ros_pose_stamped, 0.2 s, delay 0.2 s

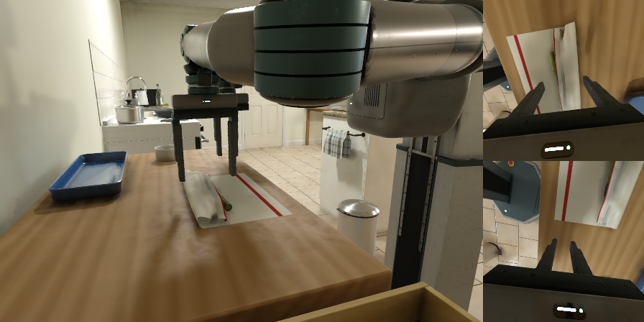R 497 -92 58, -1 0 -100, 98 20 -1, 34. L 551 141 61, 0 1 -100, 98 20 0, 100. Base. Camera 539 742 235, -10 -96 -24, -99 11 -2
right_pose: {position: {x: 0.4967, y: -0.0924, z: 0.0579}, orientation: {x: -0.633, y: -0.774, z: 0.002, w: 0.002}}
right_gripper: {position: 0.0341}
left_pose: {position: {x: 0.5512, y: 0.1406, z: 0.0613}, orientation: {x: -0.632, y: -0.775, z: -0.001, w: 0.003}}
left_gripper: {position: 0.1001}
base: {forward: 0.0000, left: 0.0000, turn_left: 0.000}

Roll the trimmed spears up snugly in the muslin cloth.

right_pose: {position: {x: 0.4970, y: -0.0917, z: 0.0570}, orientation: {x: -0.633, y: -0.774, z: 0.002, w: 0.002}}
left_pose: {position: {x: 0.5555, y: 0.1416, z: 0.0493}, orientation: {x: -0.632, y: -0.775, z: -0.001, w: 0.003}}
